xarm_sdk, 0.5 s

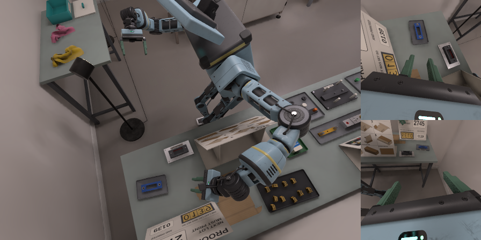R 481 -114 321, 14 86 -49, 95 2 31, 110. L 391 636 204, 60 -29 -74, -45 -89 -1, 34. Base. Camera 416 710 988, -7 -45 -89, -95 30 -8
right.set_servo_cartesian([480.6, -114.2, 321.3, 147.9, -54.3, 118.2])
right.set_gripper_position(850)
left.set_servo_cartesian([391.4, 636.0, 204.4, -178.9, -42.0, -27.8])
left.set_gripper_position(260)
base.move(0.0, 0.0, 0.0)

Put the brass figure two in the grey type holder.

right.set_servo_cartesian([480.7, -114.0, 321.2, 148.0, -54.3, 118.1])
left.set_servo_cartesian([292.3, 685.0, 147.9, -179.4, -38.8, -23.9])
base.move(0.2, -0.1, 0.0)
